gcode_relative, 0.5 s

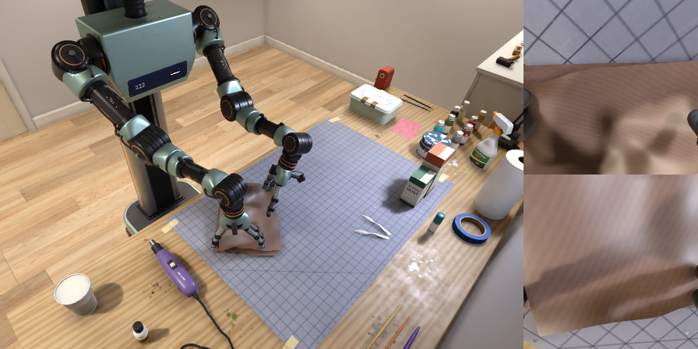R 652 -113 27, 6 4 -100, 68 73 7, 126, tips 0 -76 145, 12 74 147, -12 74 146. L 595 80 38, -12 -36 -93, 71 -68 17, 124, tips 0 71 145, 12 -70 147, -12 -70 147. Camera 1114 -515 916, -49 52 -70, 70 71 4

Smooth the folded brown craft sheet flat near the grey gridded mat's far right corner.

T1 G91 G1 X-0.3 Y2.3 Z-7.6 A-3.3 B4.0 C-0.4 S126.1
T2 G91 G1 X0.0 Y0.0 Z0.0 A0.0 B0.0 C0.0 S123.0
